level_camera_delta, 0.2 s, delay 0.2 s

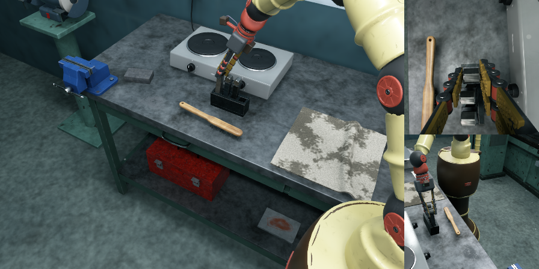R 68 703 982, -37 92 13, 51 8 86, 27. Camera 850, 0 72 69, 100 0 0

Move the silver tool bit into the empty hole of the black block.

R497512495505500497483
